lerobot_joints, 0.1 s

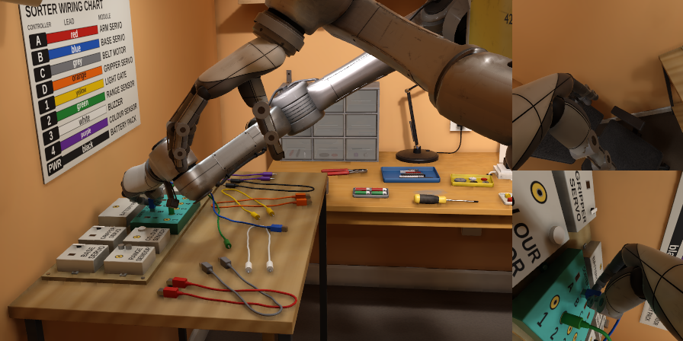R joints 48 37 -61 68 8 -92 45, 726 -435 65, -28 -71 -64, 94 -34 -4, 0, tips 17 39 134, 17 62 135, 7 49 67, -11 47 60. L joints 60 59 -42 124 56 -95 67, 638 219 338, 0 0 -100, -100 0 0, 104, tips 9 10 133, 25 -112 135, 6 -113 135, -11 -113 131. Torso joints 759. Base. Camera 757 989 545, -19 -94 -28, -98 21 -4
{"right_j1.pos": 48.4, "right_j2.pos": 37.5, "right_j3.pos": -60.7, "right_j4.pos": 68.2, "right_j5.pos": 8.4, "right_j6.pos": -92.5, "right_j7.pos": 44.7, "right_grip.pos": 0, "right_thumb_x.pos": 16.7, "right_thumb_y.pos": 39.1, "right_thumb_z.pos": 134.0, "right_index_x.pos": 17.2, "right_index_y.pos": 61.9, "right_index_z.pos": 135.0, "right_middle_x.pos": 7.0, "right_middle_y.pos": 49.1, "right_middle_z.pos": 67.4, "right_ring_x.pos": -11.2, "right_ring_y.pos": 47.2, "right_ring_z.pos": 59.9, "left_j1.pos": 60.3, "left_j2.pos": 59.1, "left_j3.pos": -41.8, "left_j4.pos": 124.3, "left_j5.pos": 55.6, "left_j6.pos": -94.9, "left_j7.pos": 66.9, "left_grip.pos": 100, "left_thumb_x.pos": 8.8, "left_thumb_y.pos": 9.9, "left_thumb_z.pos": 133.1, "left_index_x.pos": 24.9, "left_index_y.pos": -112.5, "left_index_z.pos": 134.8, "left_middle_x.pos": 6.5, "left_middle_y.pos": -112.6, "left_middle_z.pos": 135.3, "left_ring_x.pos": -11.4, "left_ring_y.pos": -113.3, "left_ring_z.pos": 131.3, "t1.pos": 759.5, "forward.pos": 0.0, "left.pos": 0.0, "turn_left.pos": 0.0}

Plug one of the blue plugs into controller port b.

{"right_j1.pos": 48.0, "right_j2.pos": 37.0, "right_j3.pos": -61.0, "right_j4.pos": 67.1, "right_j5.pos": 8.1, "right_j6.pos": -91.5, "right_j7.pos": 45.1, "right_grip.pos": 0, "right_thumb_x.pos": 26.7, "right_thumb_y.pos": 77.1, "right_thumb_z.pos": 114.0, "right_index_x.pos": 25.2, "right_index_y.pos": 25.8, "right_index_z.pos": 114.0, "right_middle_x.pos": 7.0, "right_middle_y.pos": 49.1, "right_middle_z.pos": 67.4, "right_ring_x.pos": -11.2, "right_ring_y.pos": 47.2, "right_ring_z.pos": 60.0, "left_j1.pos": 60.4, "left_j2.pos": 59.0, "left_j3.pos": -41.8, "left_j4.pos": 124.2, "left_j5.pos": 55.6, "left_j6.pos": -94.9, "left_j7.pos": 66.9, "left_grip.pos": 100, "left_thumb_x.pos": 8.8, "left_thumb_y.pos": 9.9, "left_thumb_z.pos": 133.1, "left_index_x.pos": 24.9, "left_index_y.pos": -112.5, "left_index_z.pos": 134.8, "left_middle_x.pos": 6.5, "left_middle_y.pos": -112.6, "left_middle_z.pos": 135.3, "left_ring_x.pos": -11.4, "left_ring_y.pos": -113.3, "left_ring_z.pos": 131.3, "t1.pos": 759.3, "forward.pos": -0.1, "left.pos": -0.1, "turn_left.pos": 0.0}
